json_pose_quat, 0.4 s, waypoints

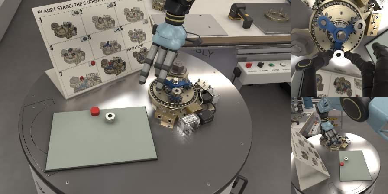R 659 581 79, -9 -13 -99, -55 -82 16, 28, tips 0 -29 176, 30 95 177, 0 22 178, -30 95 176. Base. Camera 508 -99 584, 10 73 -67, 99 -8 7
{"arm": {"position": [0.659, 0.581, 0.079], "rotation": [0.078, 0.954, -0.288, -0.025], "gripper": 0.028, "thumb": [0.000, -0.029, 0.176], "index": [0.030, 0.095, 0.177], "middle": [0.000, 0.022, 0.178], "ring": [-0.030, 0.095, 0.176]}, "base": [0.000, 0.000, 0.000]}

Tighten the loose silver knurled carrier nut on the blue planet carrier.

{"arm": {"position": [0.658, 0.581, 0.079], "rotation": [0.084, 0.993, 0.084, 0.010], "gripper": 0.034, "thumb": [0.000, -0.032, 0.175], "index": [0.030, 0.094, 0.177], "middle": [0.000, 0.025, 0.178], "ring": [-0.030, 0.096, 0.176]}}
